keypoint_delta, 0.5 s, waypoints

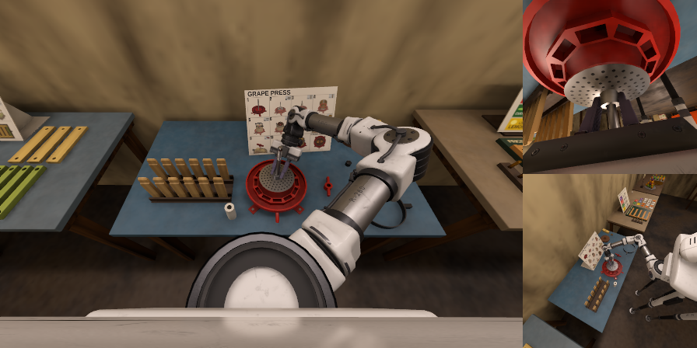R 64 585 421, -31 78 -54, 87 0 -49, 29. Base. Head 0 54. Camera 1466, 0 81 58, 100 0 0

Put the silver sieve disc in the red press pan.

R498552500527502487476502516 B500500500
